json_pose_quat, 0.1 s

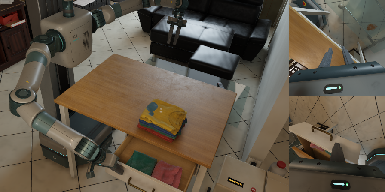R 720 -520 711, 37 42 -83, -91 0 -40, 0. L 563 425 923, 0 -34 -94, 64 72 -26, 39. Base. Camera 1074 -1149 1728, -31 72 -62, 89 45 7
{"right": {"position": [0.720, -0.520, 0.711], "rotation": [0.290, -0.708, 0.644, 0.004], "gripper": 0.000}, "left": {"position": [0.563, 0.425, 0.923], "rotation": [0.060, 0.335, 0.926, -0.161], "gripper": 0.039}, "base": [0.000, 0.000, 0.000]}

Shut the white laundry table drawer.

{"right": {"position": [0.720, -0.492, 0.712], "rotation": [0.291, -0.709, 0.643, 0.007]}, "left": {"position": [0.563, 0.424, 0.923], "rotation": [0.061, 0.335, 0.926, -0.162]}}
